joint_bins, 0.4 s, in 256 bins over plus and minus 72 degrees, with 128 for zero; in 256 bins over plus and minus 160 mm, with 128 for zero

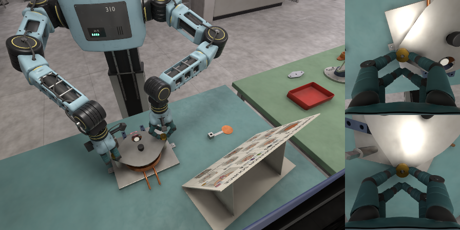R joints 86 1 -111 52 100 -70 17, 554 -10 945, 1 0 -100, 84 55 0, 21, tips 18 -18 130, 19 19 130, -19 4 127, -19 -6 127. L joints 66 47 -82 101 -108 83 -30, 463 189 945, 0 0 -100, 10 -100 0, 21, tips 18 18 130, 19 -19 130, -19 -5 126, -19 5 126. Torso joints 804. Base. Camera 955 197 1555, -69 5 -72, 11 99 -3

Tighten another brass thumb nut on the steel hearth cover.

131 130 124 137 129 131 218 13 128 128 128 128 129 129 128 129 128 128 127 128 133 129 122 123 132 125 35 13 128 128 128 128 128 128 128 128 128 128 128 128 130 128 128 128
